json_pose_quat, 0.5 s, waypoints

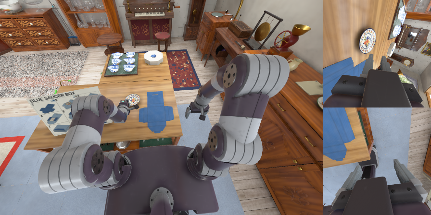R 336 -242 190, 0 0 -100, 0 -100 0, 94. L 517 211 139, 86 1 -50, 50 0 86, 24. Base. Camera 12 -6 796, 55 -4 -83, -8 -100 0
{"right": {"position": [0.336, -0.242, 0.190], "rotation": [0.000, -1.000, 0.000, 0.001], "gripper": 0.094}, "left": {"position": [0.517, 0.211, 0.139], "rotation": [0.352, 0.611, 0.615, 0.354], "gripper": 0.024}, "base": [0.000, 0.000, 0.000]}

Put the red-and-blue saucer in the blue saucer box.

{"right": {"rotation": [0.001, -1.000, 0.000, 0.001]}, "left": {"position": [0.555, 0.212, 0.027]}}
